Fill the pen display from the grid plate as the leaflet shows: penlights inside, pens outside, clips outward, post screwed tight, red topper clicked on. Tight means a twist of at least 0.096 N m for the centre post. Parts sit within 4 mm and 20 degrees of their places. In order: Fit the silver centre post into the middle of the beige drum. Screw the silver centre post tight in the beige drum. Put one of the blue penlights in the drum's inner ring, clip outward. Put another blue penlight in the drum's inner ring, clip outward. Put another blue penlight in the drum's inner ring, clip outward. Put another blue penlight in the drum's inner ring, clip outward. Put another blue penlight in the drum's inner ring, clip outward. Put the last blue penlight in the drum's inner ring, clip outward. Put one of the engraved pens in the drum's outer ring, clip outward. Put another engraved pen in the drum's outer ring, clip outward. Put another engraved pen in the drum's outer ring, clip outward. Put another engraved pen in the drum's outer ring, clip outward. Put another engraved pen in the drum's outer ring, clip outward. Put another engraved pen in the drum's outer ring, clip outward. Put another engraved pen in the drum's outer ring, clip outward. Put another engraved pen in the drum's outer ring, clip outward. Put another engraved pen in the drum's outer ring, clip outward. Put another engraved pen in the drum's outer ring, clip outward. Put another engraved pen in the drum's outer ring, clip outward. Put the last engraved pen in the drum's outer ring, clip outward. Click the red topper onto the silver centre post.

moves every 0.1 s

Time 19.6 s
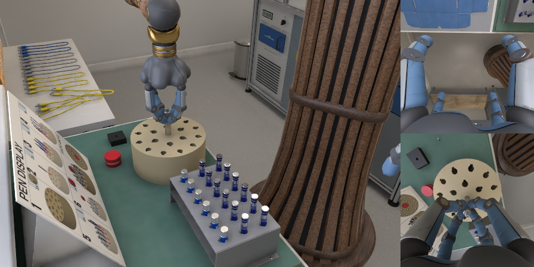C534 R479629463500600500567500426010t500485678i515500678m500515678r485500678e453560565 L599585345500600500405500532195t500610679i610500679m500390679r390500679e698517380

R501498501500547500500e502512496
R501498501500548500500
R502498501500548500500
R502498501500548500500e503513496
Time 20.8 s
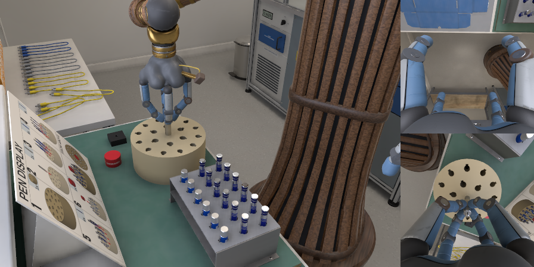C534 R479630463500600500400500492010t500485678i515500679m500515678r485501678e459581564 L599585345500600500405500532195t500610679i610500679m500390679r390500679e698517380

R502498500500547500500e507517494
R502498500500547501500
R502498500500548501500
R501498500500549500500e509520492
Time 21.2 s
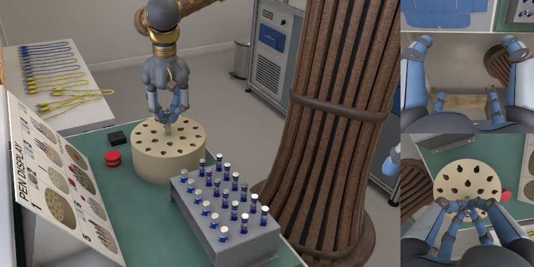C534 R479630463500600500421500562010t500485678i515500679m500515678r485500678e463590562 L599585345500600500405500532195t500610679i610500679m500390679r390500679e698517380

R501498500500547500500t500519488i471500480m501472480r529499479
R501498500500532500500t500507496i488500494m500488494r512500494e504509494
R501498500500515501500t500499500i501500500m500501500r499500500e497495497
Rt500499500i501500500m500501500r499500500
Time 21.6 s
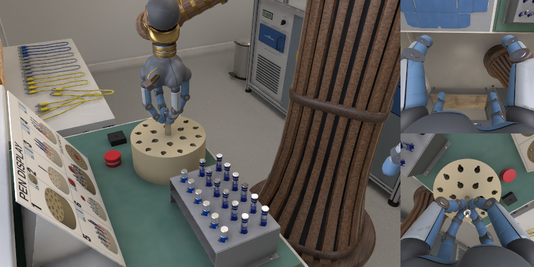C534 R479629463500600500452500588014t500483678i517500679m500517679r483501679e465594561 L599585345500600500405500532195t500610679i610500679m500390679r390500679e698517380

Rt500499499i501500499m500502499r499500499
R501499501t500498499i502500499m500501499r499500499
Rt500496499i505500499m500504499r495500499
Rt500495501i505500500m500505500r494499500
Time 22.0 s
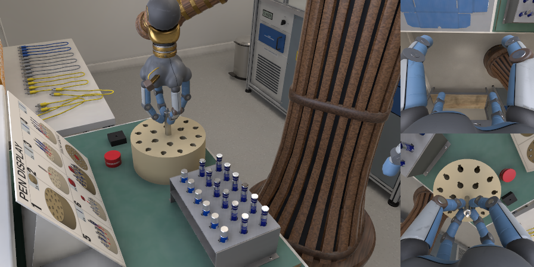C534 R479629463500600500452500588020t500480677i520500678m500519678r481501678e465594561 L599585345500600500405500532195t500610679i610500679m500390679r390500679e698517380

Rt500497501r495499500
R501499501500491500500
R501499500500471500500m500501501e491485502
R501500500500455500500
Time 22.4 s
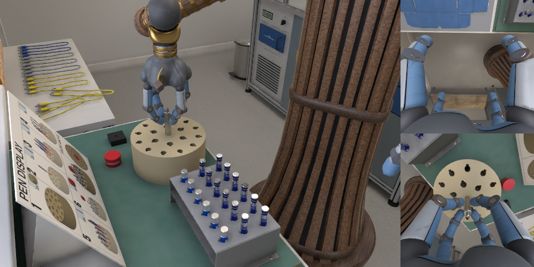C534 R479629463499600500428499570026t500478678i523500679m500523679r477500678e464591561 L599585345500600500405500532195t500610679i610500679m500390679r390500679e698517380

R500499501500451500500
R500499501500451499500e490478502
R501499501500452499500
R501499501500453500500
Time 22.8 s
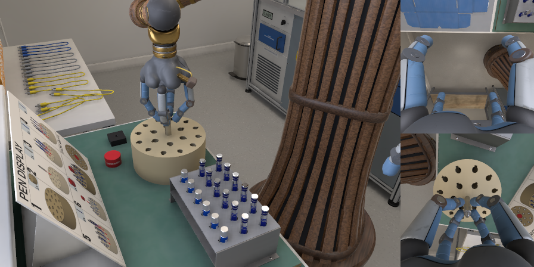C534 R479630463500600500400500501026t500478679i523500679m500523679r477500678e459581563 L599585345500600500405500532195t500610679i610500679m500390679r390500679e698517380

R501498501500453500500e492480501
R500499501500453500500
R500499501500453500500
R501499501500453499500e494483500
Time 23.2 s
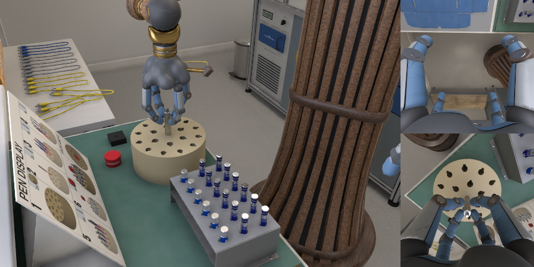C534 R479629463499600500425500434026t500478679i523500679m500523679r477500678e456573564 L599585345500600500405500532195t500610679i610500679m500390679r390500679e698517380

R501499501500453499500
R500499501500453500500
R501499501500453500500e496486498
R501499501500454500500
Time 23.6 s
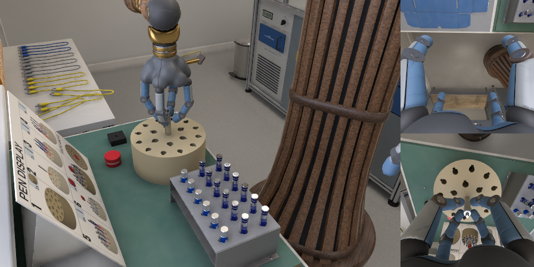C534 R479629463500600500489500401026t500478679i523500679m500523679r477500678e454566564 L599585345500600500405500532195t500610679i610500679m500390679r390500679e698517380

R501499500500454500500e496485496
R501499500500453500500
R501499501500453500500e496484498
R501499501500453500500
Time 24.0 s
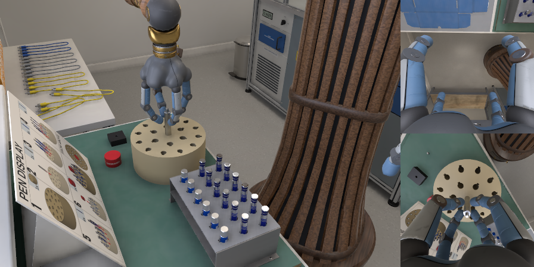C534 R479629463500600500558500418026t500478679i523500679m500523679r477500678e453559564 L599585345500600500405500532195t500610679i610500679m500390679r390500679e698517380

R501499500500453500500
R501499501500453500500
R501499501500453500500e498489496
R501499501500453500500
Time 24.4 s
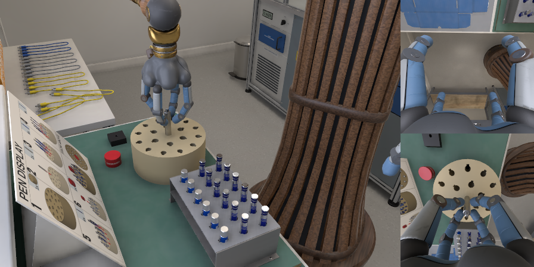C534 R479629463499600500598501478026t500478679i523500679m500523679r477500678e452554564 L599585345500600500405500532195t500610679i610500679m500390679r390500679e698517380

R501499501500453500500e498488496
R501499501500453500500
R500498501500453500500
R501499500500453499500e498490498
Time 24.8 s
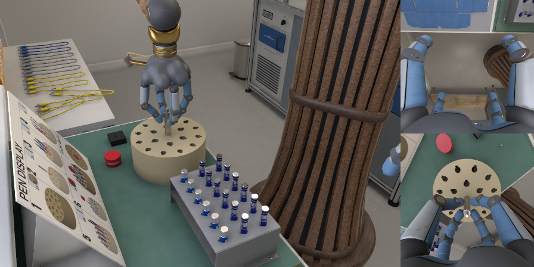C534 R479629463500600500587500549026t500478679i523500679m500523679r477500678e451549563 L599585345500600500405500532195t500610679i610500679m500390679r390500679e698517380

R501499501500454500500
R500499501499457500500t500502500i498500500m500497499r502500500
R501499501500471500500t500504500i495500500m500495499r504500500
R501499501500487500500t500504500m500495500
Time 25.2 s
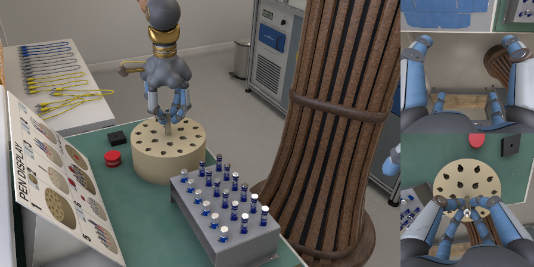C534 R480629463500600500550500587020t500480679i521500679m500520678r479500678e451546563 L599585345500600500405500532195t500610679i610500679m500390679r390500679e698517380

Rt500504500i495500500m500496500r504500500
Rt500504500i495500500m500496500r504500500
Rt500500501i498500500m500495500r504500500
Rt500499500i500500499m500495500r504500500
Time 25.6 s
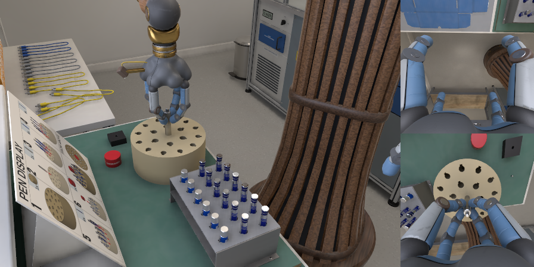C534 R479629463500600500549500587015t500482680i518500680m500517680r483500679e451546563 L599585345500600500405500532195t500610679i610500679m500390679r390500679e698517380

R501500501500503500500m500500499r505500500
R500500501500520500500t500507497i491500496m500492496r506500497e500503497
R500500500500538500500t500516491i478500488m500480487r518500488
R500499500500546500500t500522487i469500481m500471481r527500480
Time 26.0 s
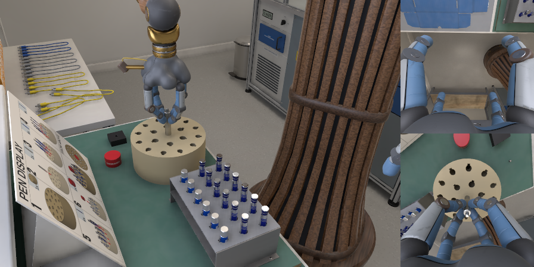C534 R479629463500600500579500562012t500484678i516500678m500515679r485500678e451547563 L599585345500600500405500532195t500610679i610500679m500390679r390500679e698517380

R501499501500547500500t500523485i467500477m500467476r531499476e501509497
R501499501500547501500t500525484i465500475m500465474r534499475
R501498501500547501500t500524484m500465474
R501498501500547500500e501511497
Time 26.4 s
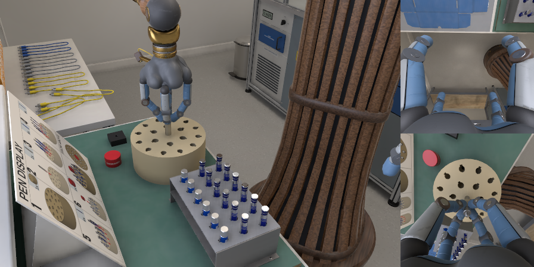C534 R479630463500600500600500493010t500485678i515500678m500515678r485500678e452552564 L599585345500600500405500532195t500610679i610500679m500390679r390500679e698517380

R501498501500547500500r534499475
R501498501500547500500
R501498501500547500500e501510499
R501498501500547500500
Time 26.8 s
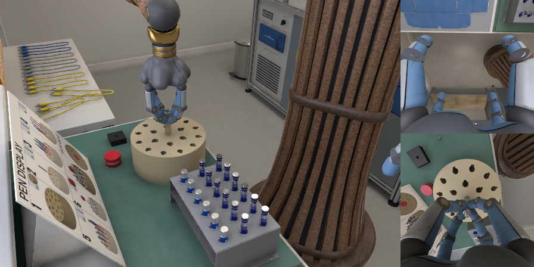C534 R479630463500600500570500428010t500485678i515500678m500515678r485501678e452557564 L599585345500600500405500532195t500610679i610500679m500390679r390500679e698517380

R501498501500547500500
R501498501500547500500
R501498501500547500500e502512497
R501498501500547500500
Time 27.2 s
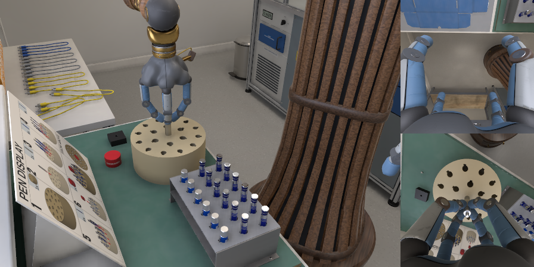C534 R479630463500600500504500400010t500485678i515500678m500515678r485501678e454563565 L599585345500600500405500532195t500610679i610500679m500390679r390500679e698517380

R502498501500547501500
R502498501500547500500e503513496
R501498501500547500500
R501498501500547500500i466500476r534498474
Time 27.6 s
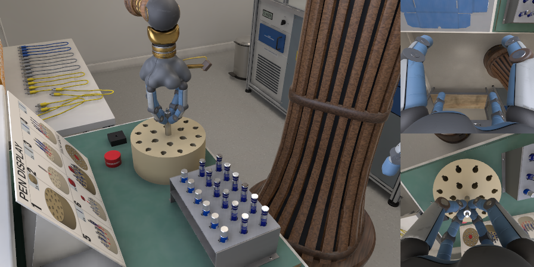C534 R479630463500600500436500423010t500485678i515500678m500515678r485501678e455570565 L599585345500600500405500532195t500610679i610500679m500390679r390500679e698517380

R502498501500547500500e505516496
R502498501500547500500
R502498501500546500500
R502498501500546500500e505516494
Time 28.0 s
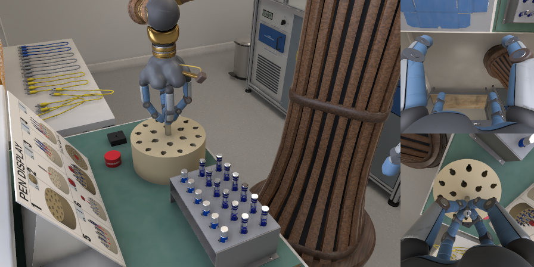C534 R479630463500600500401500485010t500485678i515500678m500515678r485500678e458578564 L599585345500600500405500532195t500610679i610500679m500390679r390500679e698517380

R502498501500547500500
R502498501500548500500e506517493
R502498501500549500500
R502498500500549500500
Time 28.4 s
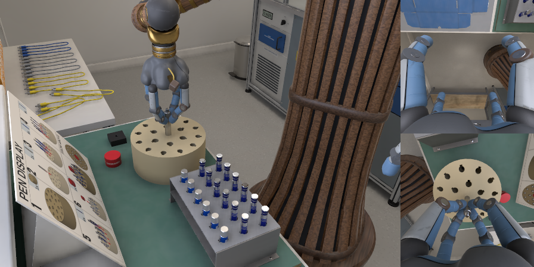C534 R479630463500600499418501557010t500485678i515500678m500515678r485500678e461586563 L599585345500600500405500532195t500610679i610500679m500390679r390500679e698517380

R502498500501549500500t500523485i467500477m500466475r533498475e509520490
R502498500501537500500t500511494i483500491m500483490r517499490e504509493
R502498500500519501500t500499500i499500500m500500501r500501500e498497497
R502498501500506501500i501500500m500501500r499500500
